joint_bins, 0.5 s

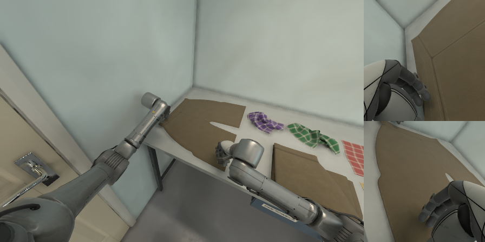R joints 28 37 -49 128 17 -87 54, 545 -119 844, 1 0 -100, 97 25 1, 38, tips 14 24 134, 25 78 135, 6 78 135, -11 78 131. L joints 43 19 -18 75 21 -72 11, 803 229 844, 4 7 -100, -98 22 -2, 37, tips 14 -25 134, 25 -78 135, 6 -78 135, -11 -78 131. Torso joints 705. Base. Head 9 40. Camera 140 13 1413, 75 11 -65, 15 -99 0

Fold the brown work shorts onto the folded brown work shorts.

124 127 125 124 121 133 129 94 128 128 128 128 128 128 128 128 128 128 128 128 126 127 127 124 127 133 128 91 128 128 128 128 128 128 128 128 128 128 128 128 128 128 128 128 128 128
